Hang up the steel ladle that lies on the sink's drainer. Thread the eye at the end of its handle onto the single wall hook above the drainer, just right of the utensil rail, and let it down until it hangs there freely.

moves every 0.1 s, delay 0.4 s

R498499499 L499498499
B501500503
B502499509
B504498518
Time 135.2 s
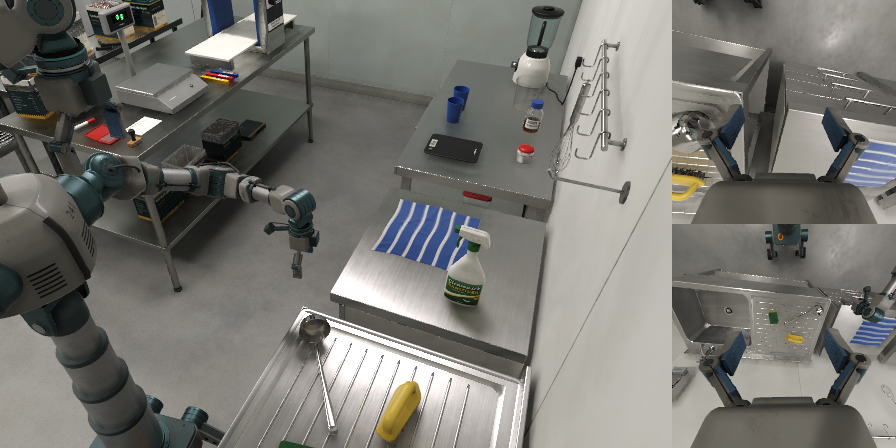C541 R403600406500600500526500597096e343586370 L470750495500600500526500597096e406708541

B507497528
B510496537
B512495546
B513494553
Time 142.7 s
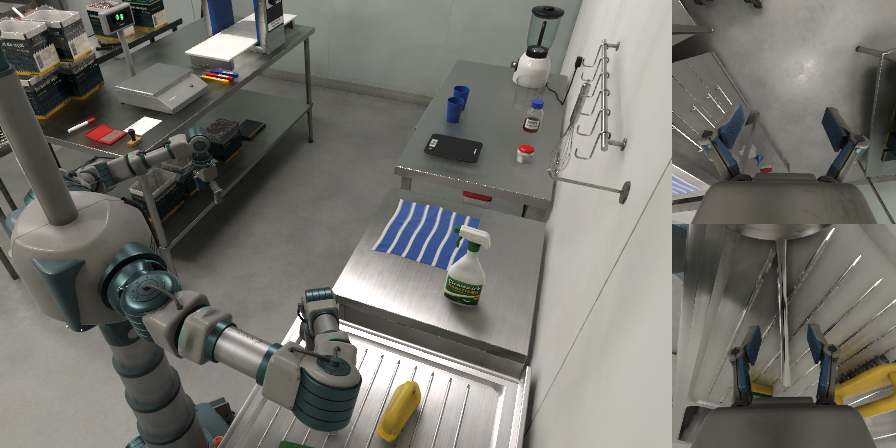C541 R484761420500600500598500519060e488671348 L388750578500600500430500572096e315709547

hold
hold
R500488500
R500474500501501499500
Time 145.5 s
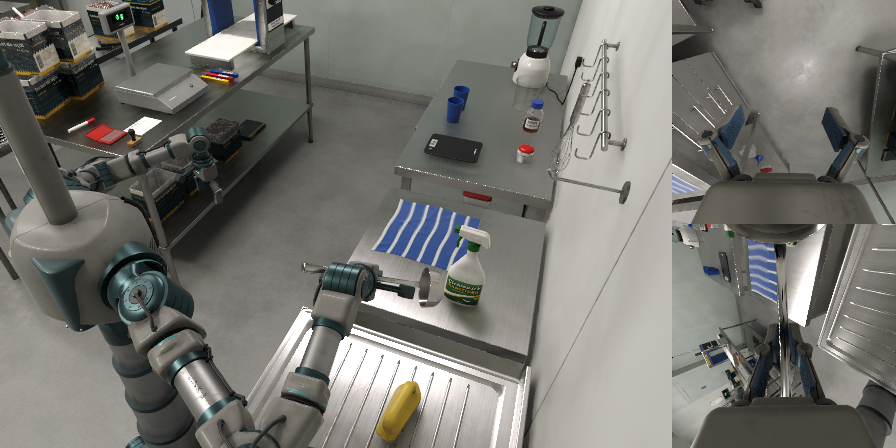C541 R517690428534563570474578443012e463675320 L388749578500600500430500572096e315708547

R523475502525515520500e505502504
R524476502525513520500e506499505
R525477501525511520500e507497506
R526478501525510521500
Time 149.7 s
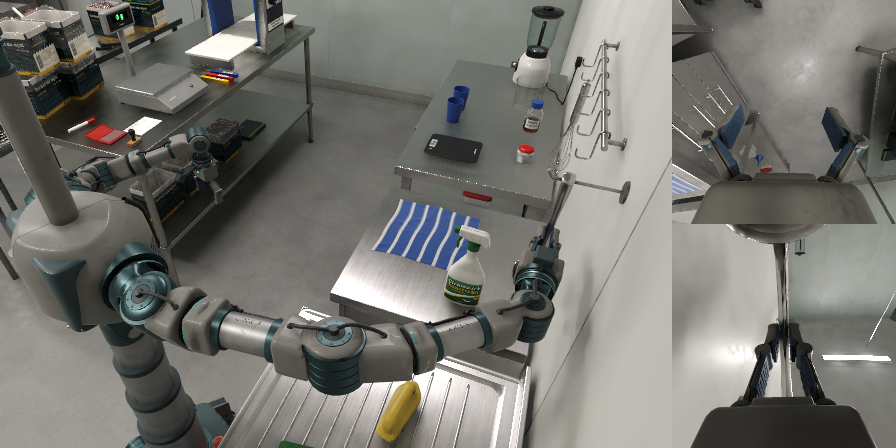C541 R596659420546500589411500546012e491659356 L388749578500600500430500572096e315708547

hold
hold
R497498500500500500528
hold
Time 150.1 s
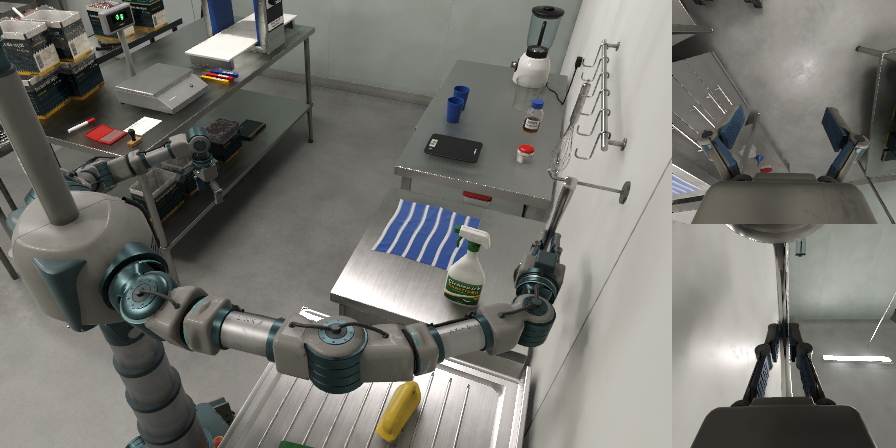C541 R596660420546501589411500546012e492660357 L388749578500600500430500572096e315708547

R497497500
hold
hold
hold
R495498494500500500503
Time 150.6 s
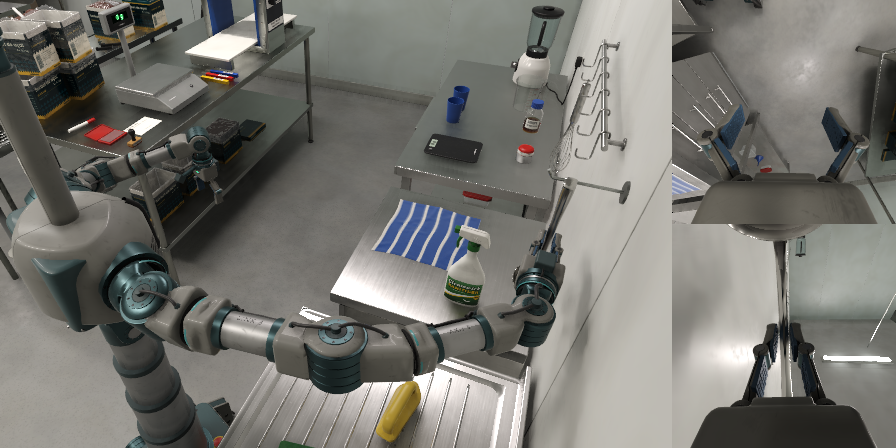C541 R596660420546501589411500546030e492660357 L388749578500600500430500572096e315708547

R489498483
R482497470500500500507
R474497461
R465498461500500500520
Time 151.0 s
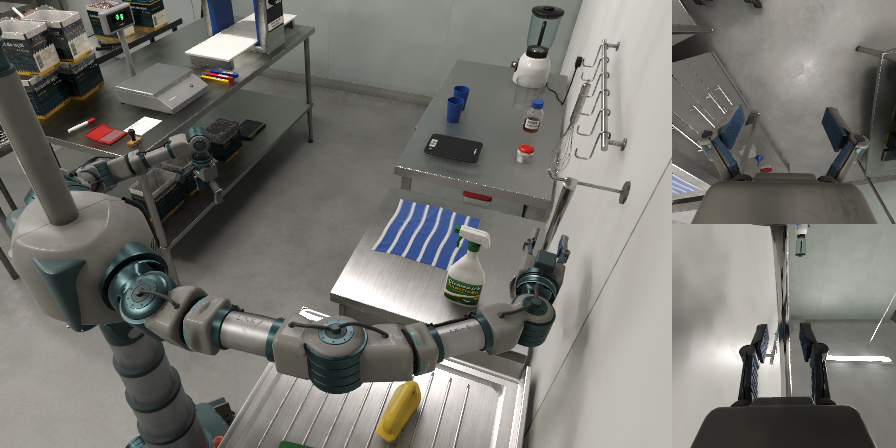C541 R596660420546501589411500546040e491660356 L388749578500600500430500572096e315708547

R456500468
R451502476500499500531
R450503483
R455502488500499500518
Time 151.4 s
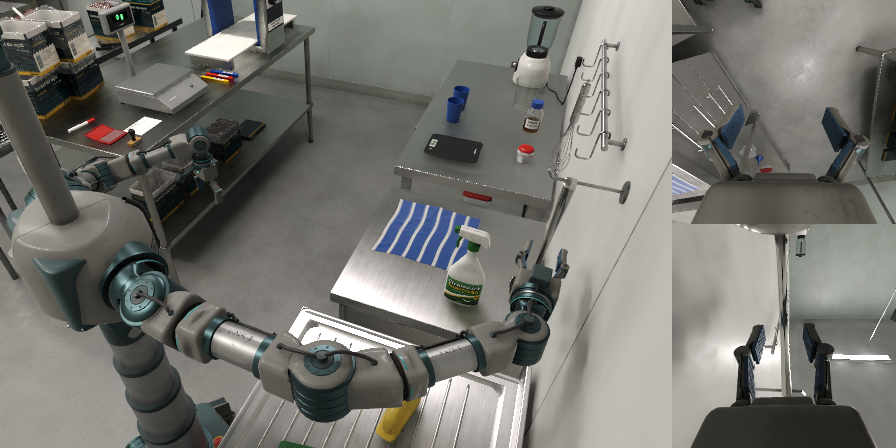C541 R588660407547501588412500547052e482664338 L388749578500600500430500572096e315708547

R466501491
R479500495
R491499498
hold
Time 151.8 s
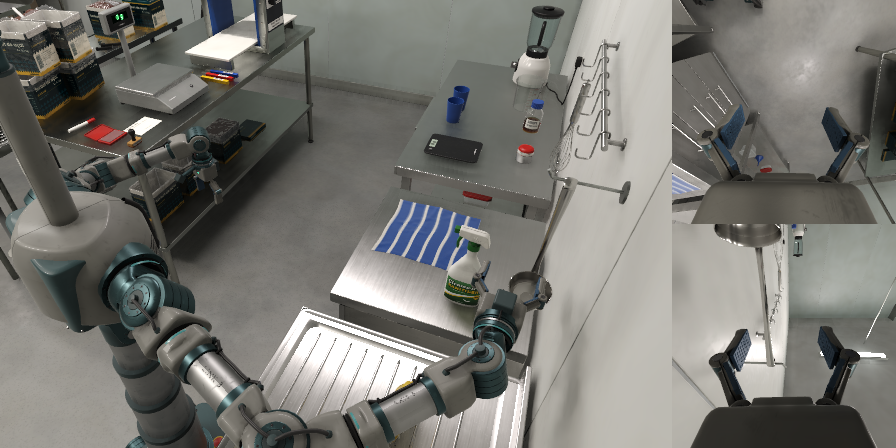C541 R568661397547501588412500547091e466677322 L388749578500600500430500572096e315708547

hold
hold
hold
hold
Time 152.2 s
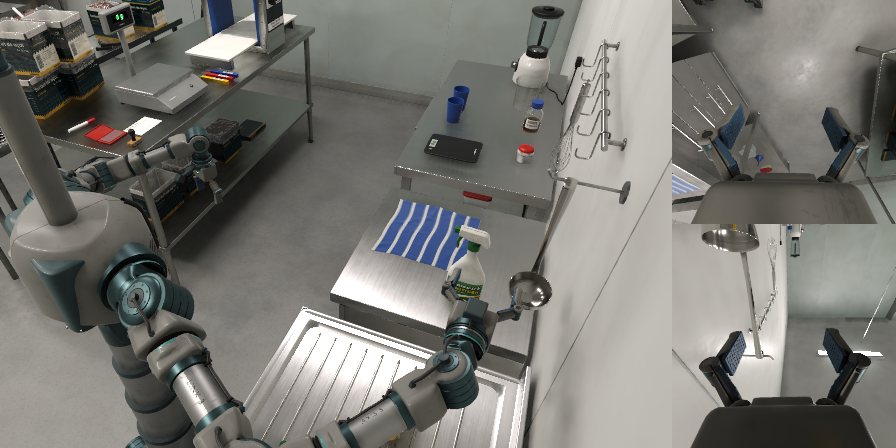C541 R561662395547501588412500547096e462679319 L388749578500600500430500572096e315709547

hold
hold
hold
hold
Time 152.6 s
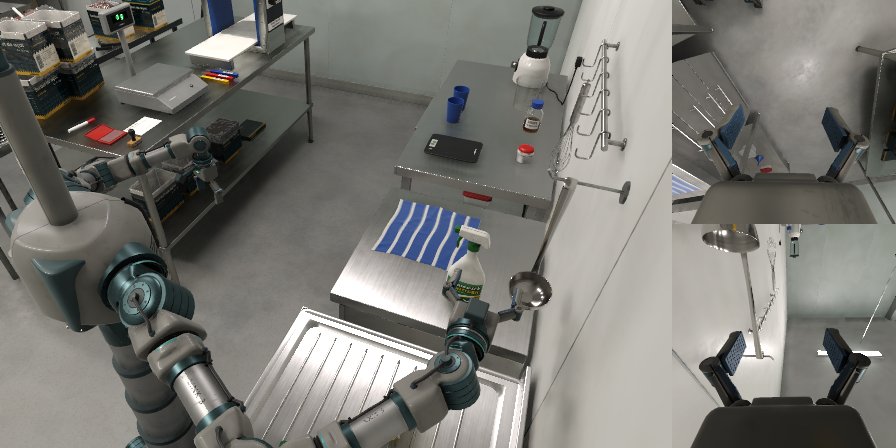C541 R561662395546501589411500546096e462679319 L388749578500600500430500572096e315709547

hold
hold
hold
hold
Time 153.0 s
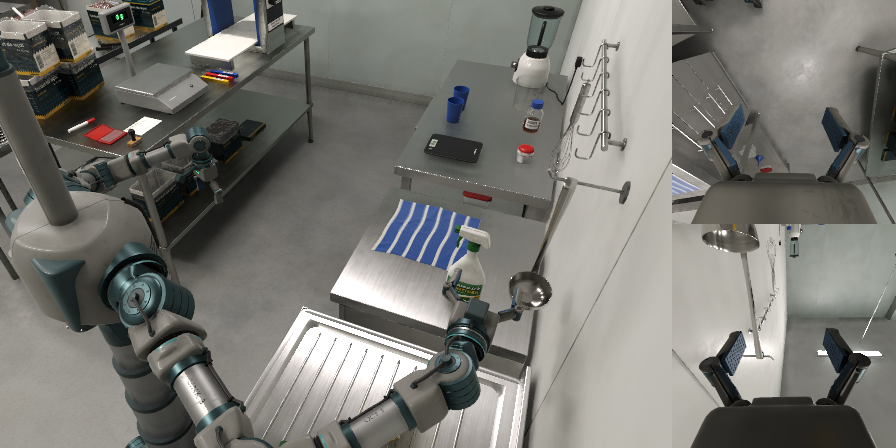C541 R561662395546501589411500546096e462679319 L388749578500600500430500572096e315709547

hold
hold
hold
hold
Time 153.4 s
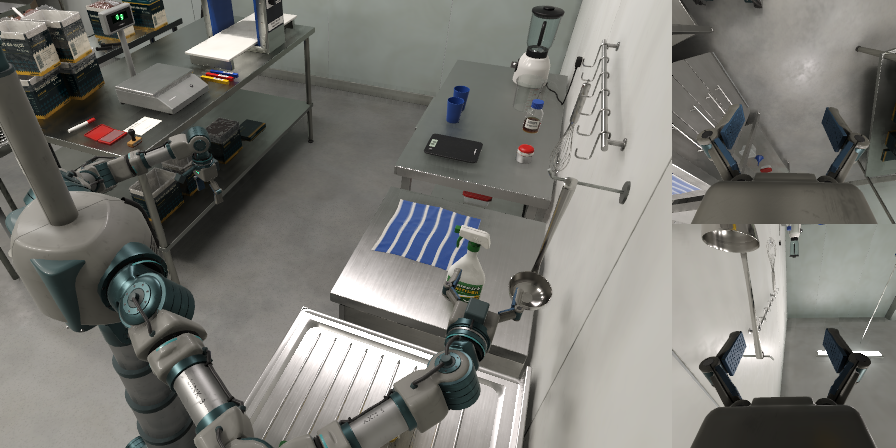C541 R561662395546501589411500546096e462679320 L388749578500600500430500572096e315709547

done
